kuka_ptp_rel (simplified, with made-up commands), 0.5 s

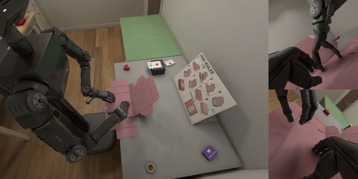R joints 12 28 -36 102 54 -66 -43, 400 -73 14, 1 1 -100, 24 97 1, 67, tips 13 -1 104, 18 79 105, 4 78 104, -11 79 102, -23 77 91. L joints 12 32 -89 112 -67 -66 98, 319 -12 46, 59 -25 -77, -74 20 -64, 19, tips 13 -24 105, 17 -55 105, 3 -55 105, -11 -55 102, -23 -55 92. Torso joints 841. Base. Camera 443 -480 867, 6 56 -83, 99 -14 -3

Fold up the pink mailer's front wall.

R: PTP_REL {A1 0.01, A2 -0.06, A3 -0.03, A4 -0.20, A5 0.02, A6 0.09, A7 -0.12}
R: GRIP(64.3)
R: SET_thumb({thumb_x -0.5, thumb_y 2.3, thumb_z 0.2})
R: SET_middle({middle_x -0.3, middle_y 1.0, middle_z 0.1})
L: PTP_REL {A1 -10.83, A2 -2.15, A3 4.12, A4 -12.70, A5 -21.60, A6 1.83, A7 11.63}
L: GRIP(44.3)
L: SET_thumb({thumb_x -0.1, thumb_y 9.9, thumb_z -0.1})
L: SET_index({index_x 0.0, index_y -9.5, index_z 0.0})
L: SET_middle({middle_x 0.0, middle_y -9.5, middle_z 0.2})
L: SET_ring({ring_x 0.0, ring_y -9.6, ring_z 0.0})
L: SET_little({little_x -0.3, little_y -11.3, little_z 0.1})
